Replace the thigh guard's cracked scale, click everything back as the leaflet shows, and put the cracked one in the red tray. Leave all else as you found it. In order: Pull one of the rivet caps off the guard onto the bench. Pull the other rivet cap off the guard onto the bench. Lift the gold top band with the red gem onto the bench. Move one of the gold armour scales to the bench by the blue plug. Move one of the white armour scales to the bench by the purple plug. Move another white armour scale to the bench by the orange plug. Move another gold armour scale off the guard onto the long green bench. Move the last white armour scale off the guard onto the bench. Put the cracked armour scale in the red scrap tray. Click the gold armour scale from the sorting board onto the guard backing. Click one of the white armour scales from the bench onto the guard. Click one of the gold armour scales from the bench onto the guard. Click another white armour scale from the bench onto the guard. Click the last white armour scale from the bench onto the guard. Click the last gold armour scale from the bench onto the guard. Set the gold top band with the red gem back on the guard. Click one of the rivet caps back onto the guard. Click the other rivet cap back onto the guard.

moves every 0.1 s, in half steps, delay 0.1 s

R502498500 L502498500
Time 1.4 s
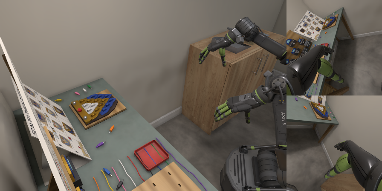C539 R586635483500600500405500530096t515488623i521606624m504606625r487607622l472604602e648616536 L586648396500600500595500470096t515512623i521394624m504394625r487393622l472396602e617653335

R502494500 L502494500
R503486503e500488500 L502486502e500488500
R503474503e500476502 L503474503e500476500
R503462503e500464502 L503462503e502464498
R502454500e500456500 L504454501e500456500
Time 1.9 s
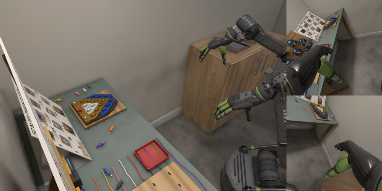C539 R587630483500600500405500530096t515488623i521606624m504606625r487607622l472604602e648611536 L586643396500600500595500470096t515512623i521394624m504394625r487393622l472396602e617648336

R502446500e501452496 L502446500e497452503
R504448501e501454496 L502446500e495454505
R504454501e500458498 L504452501e497458503
R502458502e500460500 L504456501e500460500
R502460502e500462500 L502460502e502462498
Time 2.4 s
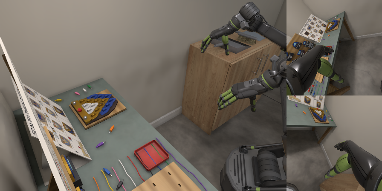C539 R586617483500600500405500530096t515488623i521606624m504606625r487607622l472604602e648598535 L586630396500600500595500470096t515512623i521394624m504394625r487393622l472396602e616635336

R504460501e500462500 L502460502e500462500
R504462501e500464500 L504460501e500464500
R504462501e500464500 L504462501e500464498
R504464501e498466500 L502464500e502466498
R502458502e498462500 L502458500e500462500
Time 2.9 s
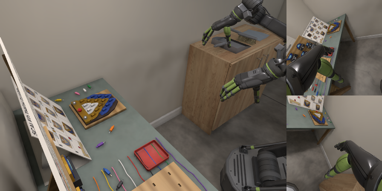C539 R587607483500600500405500530096t515488623i521606624m504606625r487607622l472604602e648588535 L586620396500600500595500470096t515512623i521394624m504394625r487393622l472396602e616625336

R502458502e500460500 L503456503e500460500
R504458501e500460500 L503458503e500460500
R504460501e500462500 L504460501e500462498
R504460501e500462500 L504460501e500464500
R504460501e498462500 L502460500e500462500
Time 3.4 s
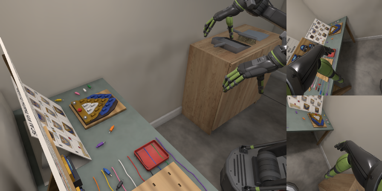C539 R586596483500600500405500530096t515488623i521606624m504606625r487607622l472604602e648577535 L586609396500600500595500470096t515512623i521394624m504394625r487393622l472396602e616614336

R503466503e498464502 L502466502e505464497
R502478502e499474504 L503476503e508472494
R502490502 L504488501
hold
R504496501
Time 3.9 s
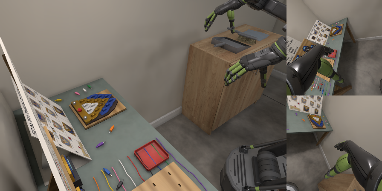C539 R586591483500600500405500530096t515488623i521606624m504606625r487607622l472604602e648572536 L586604396500600500595499470096t515512623i521394624m504394625r487393622l472396602e618609335

hold
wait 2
R504498501
R503502495496496499500
R503508486492494498500
R502514480489490495500e499508504
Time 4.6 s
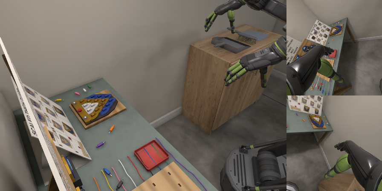C539 R586591482501600498404501528096t515488623i521606624m504606625r487607622l472604602e648573536 L586604396500600500595500470096t515512623i521394624m504394625r487393622l472396602e617608335

R504520472483486494500e501510506
R506524464479484493500e499514506
R508526455473482492500e497520505
R512524447467480491500e498522508
R515524442463480490500e500524510
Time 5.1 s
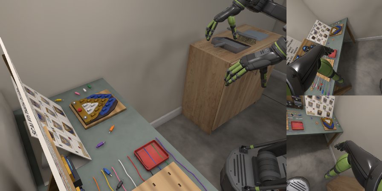C539 R588598471509597479402512513096t515488623i521606624m504606625r487607622l472604602e647577538 L586604396500600500595500470096t515512623i521394624m504394625r487393622l472396602e617608335

R518520438458480488500e498530510
R521514435452480487500e498532510
R523504433446482486500e501532513
R525494434442486485500e500534510
R522482437436490484500e503538513
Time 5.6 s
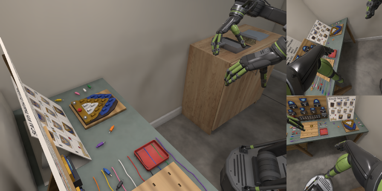C539 R593601451527578443404524486096t515488623i521606624m504606625r487607622l472604602e647585541 L586604396500600500595500470096t515512623i521394624m504394625r487393622l472396602e617608335

R515470444432496483500e502542511
R506458454429502480500e505544513
R498446465423510477500e506542512
R486438480423516470500e508546512
R472434498420522464500e505548507
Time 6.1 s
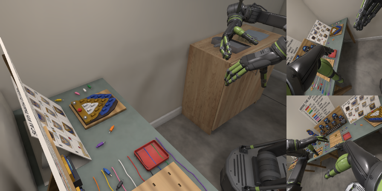C539 R594587436535513407409528470096t515488623i521606624m504606625r487607622l472604602e649596544 L586604396501600500595499470096t515512623i521394624m504394625r487393622l472396602e617609335

R458432513419528457500e505544505
R446438529417530449500e504550501
R439444546415530442500e499550494
R432460556413530433500
R430478564410526425500
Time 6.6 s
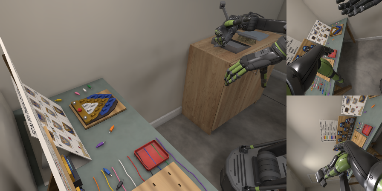C539 R577568445494434425420548465096t515488623i521606624m504606625r487607622l472604602e649608543 L586604396500600500595500470096t515512623i521394624m504394625r487393622l472396602e617609335

R433498571409522420500
R436526574408520418500
R445552574404518415500
R456580570403518413500
R469602567403518411500e504544482
